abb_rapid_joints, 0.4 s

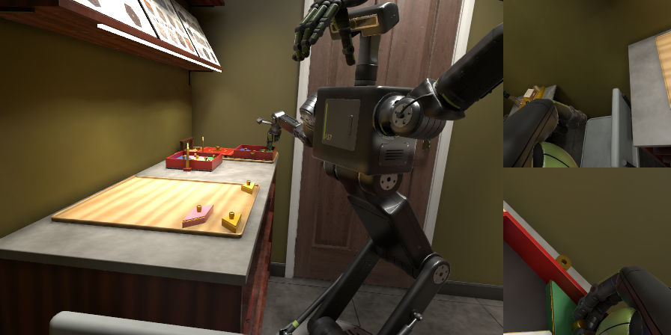R joints 132 131 -83 57 27 -65 27, -105 -882 912, -2 -11 -99, -30 -95 11, 3, tips 15 38 124, 25 57 126, 6 53 125, -10 43 56, -22 42 51. L joints 7 130 38 113 122 -78 43, 341 253 1276, 0 0 -100, -100 0 0, 96, tips 15 12 123, 21 -106 124, 4 -106 125, -13 -107 122, -28 -104 102. Torso joints 404. Base. Camera 705 789 1196, -38 -90 -22, -93 38 4
T_ROB_R: MoveAbsJ [131.6,131.4,-83.0,57.2,26.6,-65.2,27.1], vmax, fine, tool0;
T_ROB_R: g_MoveTo 2.7;
T_ROB_R: Set_thumb [15.3,37.6,124.2];
T_ROB_R: Set_index [24.5,57.2,125.5];
T_ROB_R: Set_middle [6.2,53.4,125.4];
T_ROB_R: Set_ring [-10.1,42.6,55.6];
T_ROB_R: Set_little [-21.9,41.9,50.8];
T_ROB_L: MoveAbsJ [7.0,130.1,37.9,113.2,122.1,-78.0,43.0], vmax, fine, tool0;
T_ROB_L: g_MoveTo 96.0;
T_ROB_L: Set_thumb [15.0,12.0,123.1];
T_ROB_L: Set_index [21.1,-105.7,124.2];
T_ROB_L: Set_middle [4.0,-106.2,125.3];
T_ROB_L: Set_ring [-12.6,-106.9,121.5];
T_ROB_L: Set_little [-28.2,-104.4,102.2];
Set_torso [404.4];
Set_base [0.0,0.0,0.0];

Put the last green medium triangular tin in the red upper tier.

T_ROB_R: MoveAbsJ [131.6,131.5,-82.9,57.4,26.6,-65.2,27.0], vmax, fine, tool0;
T_ROB_R: g_MoveTo 15.9;
T_ROB_R: Set_thumb [15.5,30.2,123.6];
T_ROB_R: Set_index [24.9,64.7,125.0];
T_ROB_R: Set_middle [6.1,63.9,124.8];
T_ROB_R: Set_ring [-10.1,41.6,57.6];
T_ROB_R: Set_little [-21.4,41.6,51.1];
Set_base [0.0,0.1,0.0];
